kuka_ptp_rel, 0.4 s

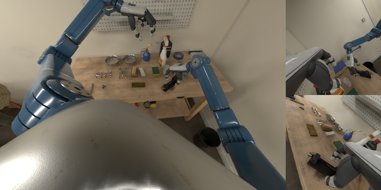R joints 50 0 -50 76 54 -75 -25, 730 220 938, 0 0 -100, 21 98 0, 67, tips 21 20 177, 34 107 178, 9 110 178, -14 57 94, -30 56 85. L joints 28 71 -2 101 116 -71 -39, 665 466 1257, 23 -33 -91, -53 75 -41, 54, tips 21 -28 177, 34 -104 178, 9 -104 178, -14 -57 94, -30 -55 84. Torso joints 455. Camera 115 50 1558, 45 36 -82, 62 -78 0

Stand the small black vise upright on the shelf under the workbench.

R: PTP_REL {A1 -0.70, A2 0.05, A3 -0.26, A4 -0.40, A5 -0.29, A6 0.83, A7 -0.52}
R: GRIP(35.7)
R: SET_thumb({thumb_x 0.0, thumb_y 13.3, thumb_z 0.0})
R: SET_index({index_x 0.0, index_y -14.4, index_z 0.1})
R: SET_middle({middle_x 0.0, middle_y -14.2, middle_z 0.1})
L: GRIP(54.5)
